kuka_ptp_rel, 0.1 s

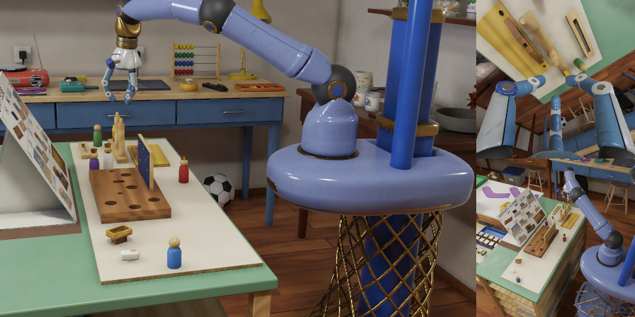R joints 16 57 -56 59 46 77 4, 530 -404 170, 7 -8 -99, 41 -91 10, 38, tips 0 -27 146, 23 14 146, -23 14 147. Torso joints 508. Base. Camera 762 1331 521, -31 -90 -29, -95 31 4

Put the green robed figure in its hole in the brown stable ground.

PTP_REL {A1 0.00, A2 -0.06, A3 -0.01, A4 0.10, A5 0.00, A6 -0.03, A7 -0.07}
SET_base({forward 15.5, left -15.2, turn_left 0.00})
